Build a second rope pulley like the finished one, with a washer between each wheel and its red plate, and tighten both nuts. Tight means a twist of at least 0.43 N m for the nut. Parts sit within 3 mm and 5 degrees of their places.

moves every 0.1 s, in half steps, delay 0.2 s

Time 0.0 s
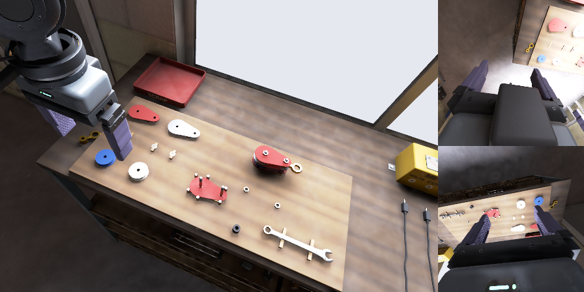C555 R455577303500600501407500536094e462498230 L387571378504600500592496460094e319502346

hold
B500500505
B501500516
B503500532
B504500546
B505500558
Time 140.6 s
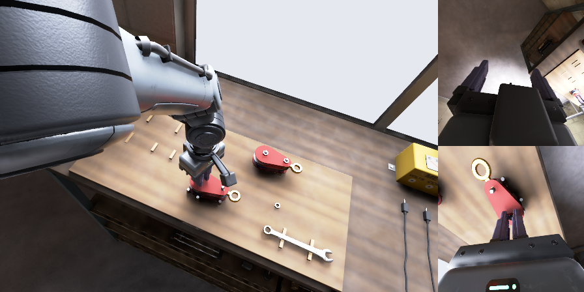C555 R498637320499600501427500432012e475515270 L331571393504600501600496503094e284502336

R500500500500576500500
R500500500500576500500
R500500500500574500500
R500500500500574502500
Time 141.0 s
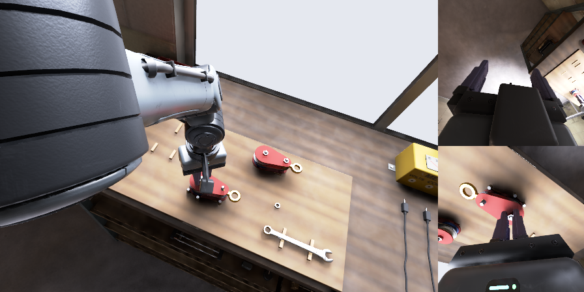C555 R497637319499600501402500482012e476518267 L331571393504600501600496503094e284501336

R500500500500574502500
R500500500500574500500
R500500500500574500500
R500500500500574500500
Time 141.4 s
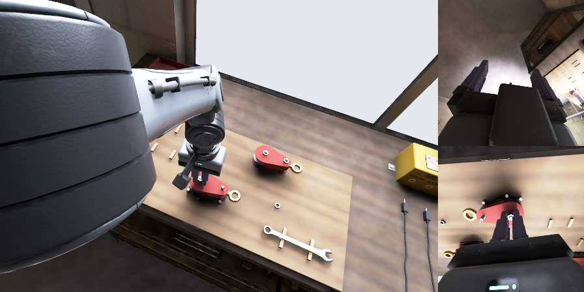C555 R496637320500600502405499530012e477520266 L331571393504600501600496503094e284501336

R500500500500574500500
R500500500500574500500
R500500500500556500500
R500500500500526500500
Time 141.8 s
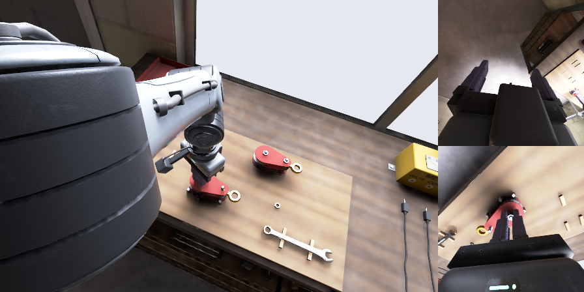C555 R496637320501600501441499581012e478523263 L331571393504600501600496503094e284501336

hold
hold
R500500500500500500515
R500500500500500500509
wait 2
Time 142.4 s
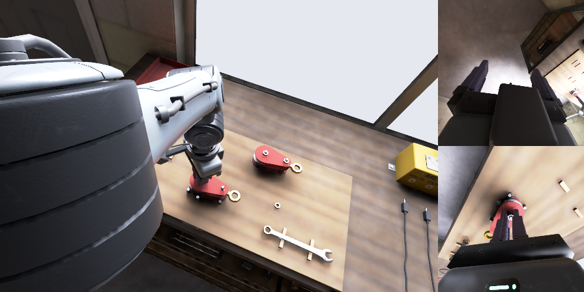C555 R496637320501600501451499587012e478524263 L331571393504600501600496503094e284501336

hold
hold
hold
R500500500500488500500
R500500500500446500500
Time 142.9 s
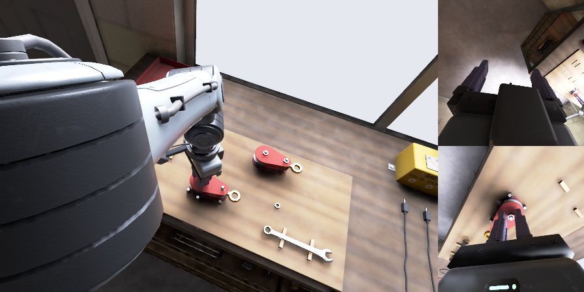C555 R496637320501600501451499587021e478524263 L331571393504600501600496503094e284501336

R500500500500404500500
R500500500500386500500
R502500500500382500500
R501498502500380498500
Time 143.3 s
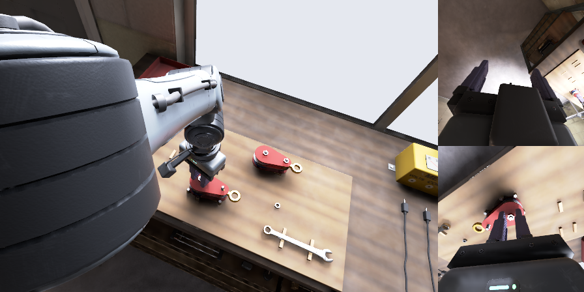C555 R496637320500600501410499544021e477521265 L331571393503600501600496503094e284501336

R500500500500382498500
R498500500500382500500
R500500500500382500500
R500500500500382500500
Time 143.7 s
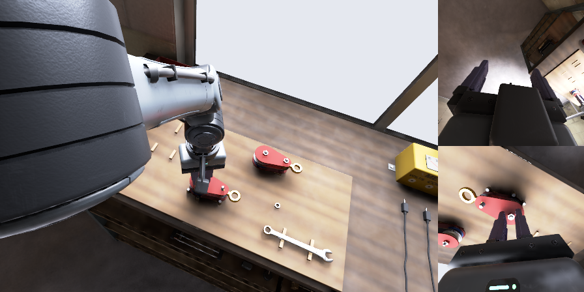C555 R497637320499600501410500456021e476517269 L331571393503600501600497503094e284501336

R498500500500382500500
R500500500500382500500
R502498500502382500500
R500500498502382500500
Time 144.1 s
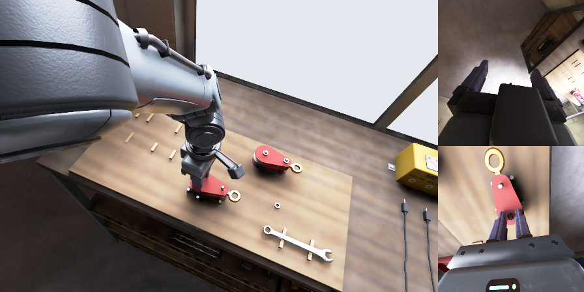C555 R498637320498600500478500402021e474513273 L331571393503600501600497503094e284501336

R500500498500394500500
R500500500500436500500
hold
R500500500
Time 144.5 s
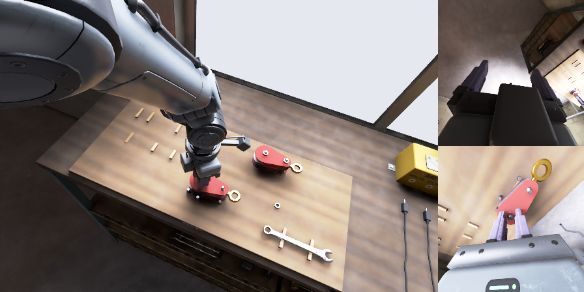C555 R498637321498600499548500412021e472509278 L331571393503600501600497503094e284501336

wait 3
R500500500500500500497
R500500500500500500497
hold
R500500500500500500497
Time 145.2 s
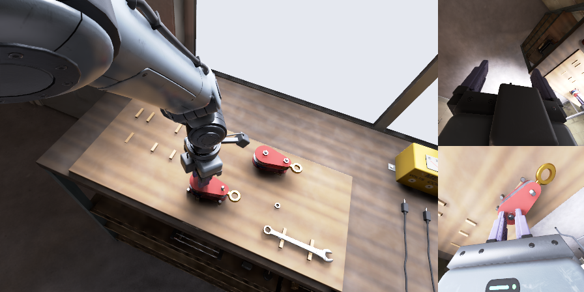C555 R498637321498600499549500413021e472509278 L331571393504600501600496503094e284501336

R500500500500500500497
hold
R500500500500500500497
hold
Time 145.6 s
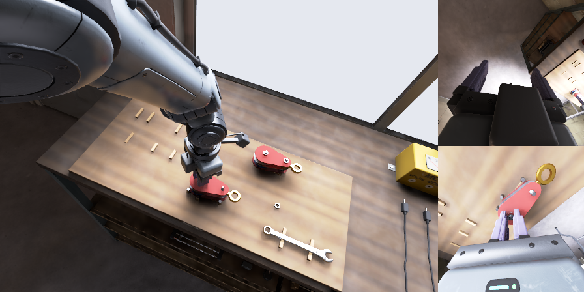C555 R498637321498600499549500413015e472509278 L331571393504600501600496503094e284501336

R500500500500500500497
hold
R500500500500500500497
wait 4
R500500500500508500500
R500500500500536500500
R500500500500564500500
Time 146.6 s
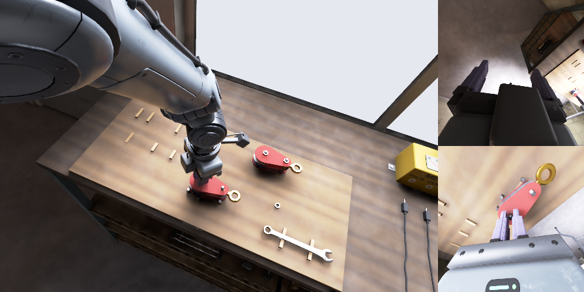C555 R498637321498600499549500413012e472509278 L331571393504600501600496503094e284501336

R500500500500576500500
R500500500500578500500
R500500500500578500500
R500500500500578500500
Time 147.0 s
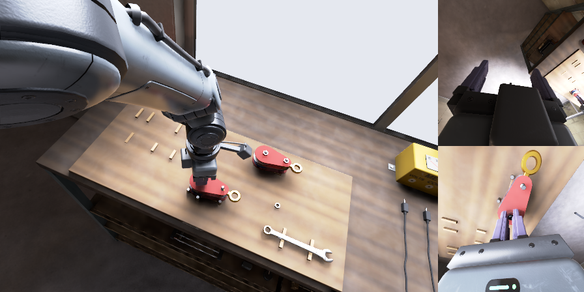C555 R498637321498600500503500400012e473512274 L331571393504600501600496503094e284501336

R500500500500580500500
R500500500500580500500
R500500500500578502500
R500500500500578502500
